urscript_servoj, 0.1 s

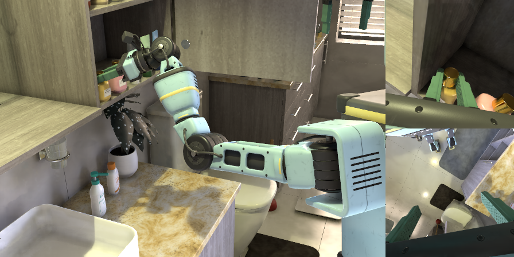R joints 158 1 -90 60 -37 115 -108, 298 24 1470, 0 0 -100, 0 100 0, 110. L joints 82 32 -7 72 -25 -89 -141, 589 634 1329, 40 85 -36, 92 -39 10, 23. Torso joints 504. Camera -615 802 1690, 85 -32 -41, -36 -93 -2
servoj([2.7503, 0.0089, -1.5694, 1.0449, -0.6509, 2.0107, -1.8824]) # right
rq_move(0) # right
servoj([1.4237, 0.5532, -0.1300, 1.2492, -0.4436, -1.5477, -2.4627]) # left
rq_move(202) # left
set_torso([0.504])

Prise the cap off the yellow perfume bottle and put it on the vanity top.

servoj([2.7518, 0.0097, -1.5688, 1.0461, -0.6504, 2.0108, -1.8815]) # right
servoj([1.4367, 0.5525, -0.1336, 1.2448, -0.4434, -1.5519, -2.4675]) # left
rq_move(255) # left
